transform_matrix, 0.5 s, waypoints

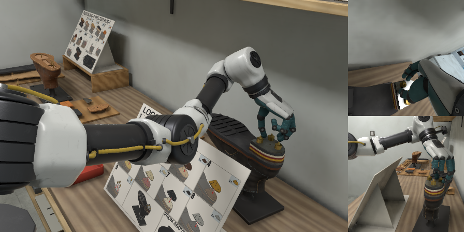R 514 -633 238, 0 0 -100, -12 -99 0, 27, tips 15 26 124, 24 68 125, 6 68 125, -10 40 66, -21 39 60. Base. Camera -267 -396 658, 90 4 -44, 7 -100 4
matrix: 0.993 -0.122 0.004 0.514 -0.122 -0.993 0.000 -0.633 0.004 0.000 -1.000 0.238; gripper: 0.027; thumb: 0.015 0.026 0.124; index: 0.024 0.068 0.125; middle: 0.006 0.068 0.125; ring: -0.010 0.040 0.066; little: -0.021 0.039 0.060
base: 0.000 0.000 0.000

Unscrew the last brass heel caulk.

matrix: 0.995 -0.101 0.002 0.514 -0.101 -0.995 0.001 -0.631 0.001 -0.001 -1.000 0.237; gripper: 0.008; thumb: 0.015 0.036 0.124; index: 0.024 0.057 0.125; middle: 0.006 0.057 0.125; ring: -0.010 0.040 0.065
